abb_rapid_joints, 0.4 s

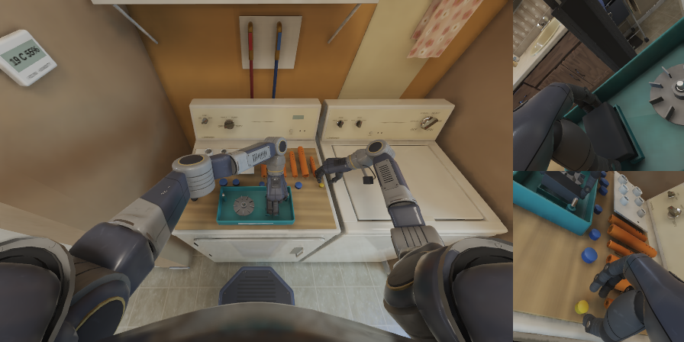R joints 54 47 -58 58 75 -84 -86, 507 -308 979, -1 1 -100, 27 96 1, 30, tips 15 24 124, 24 70 126, 6 70 125, -10 40 66, -21 39 60. L joints -15 64 -81 30 100 -98 -137, 406 -66 975, -5 -7 -100, 100 0 -5, 74, tips 15 -3 125, 24 -92 126, 6 -92 125, -10 -43 56, -22 -42 51. Torso joints 777. Base. Head 0 55. Camera 107 -2 1627, 57 0 -82, 0 -100 0
T_ROB_R: MoveAbsJ [53.9,46.6,-57.7,57.7,75.1,-84.1,-85.6], vmax, fine, tool0;
T_ROB_R: g_MoveTo 30.5;
T_ROB_R: Set_thumb [15.2,24.1,124.0];
T_ROB_R: Set_index [24.1,69.5,125.6];
T_ROB_R: Set_middle [6.3,69.6,125.0];
T_ROB_R: Set_ring [-9.6,40.5,66.2];
T_ROB_R: Set_little [-21.3,38.9,59.6];
T_ROB_L: MoveAbsJ [-15.5,64.1,-81.3,30.3,99.8,-98.0,-137.1], vmax, fine, tool0;
T_ROB_L: g_MoveTo 74.1;
T_ROB_L: Set_thumb [15.1,-3.1,125.0];
T_ROB_L: Set_index [23.7,-92.1,125.7];
T_ROB_L: Set_middle [6.0,-92.3,125.3];
T_ROB_L: Set_ring [-10.0,-43.2,55.9];
T_ROB_L: Set_little [-21.7,-41.6,51.2];
Set_torso [776.8];
Set_base [0.0,0.0,0.0];
Set_head [0.0,55.0];

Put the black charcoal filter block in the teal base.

T_ROB_R: MoveAbsJ [54.0,46.6,-57.6,57.6,75.1,-84.1,-85.7], vmax, fine, tool0;
T_ROB_R: g_MoveTo 30.2;
T_ROB_R: Set_thumb [15.4,24.7,124.1];
T_ROB_R: Set_index [24.1,69.6,125.5];
T_ROB_R: Set_middle [6.2,69.0,124.9];
T_ROB_R: Set_ring [-9.6,40.5,66.3];
T_ROB_R: Set_little [-21.1,39.0,59.6];
T_ROB_L: MoveAbsJ [-17.4,64.0,-80.8,26.5,100.0,-99.1,-138.7], vmax, fine, tool0;
T_ROB_L: g_MoveTo 59.2;
T_ROB_L: Set_thumb [16.1,-33.9,122.3];
T_ROB_L: Set_index [22.8,-77.5,126.7];
T_ROB_L: Set_middle [5.9,-76.8,123.4];
T_ROB_L: Set_ring [-10.1,-43.4,55.7];
T_ROB_L: Set_little [-21.1,-40.8,51.9];
Set_base [0.1,-0.1,0.0];
Set_head [-0.1,54.9];
